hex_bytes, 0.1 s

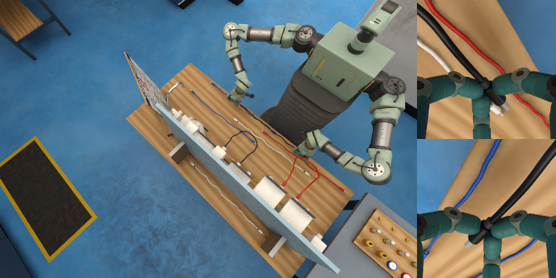R 106 1237 696, -15 98 11, -63 -1 -77, 9, tips 0 -15 132, 9 8 131, -4 10 130. L 495 1238 316, 6 99 -10, 76 2 64, 8, tips 0 15 132, 8 -7 132, -4 -9 131. Base. Camera 1301, -5 94 33, 100 5 0

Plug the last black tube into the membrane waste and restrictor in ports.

80F89879C7BD81D741FFF8008008008008008008008008008387777E582F81D8C1FFF800800800800800800800800800800800800
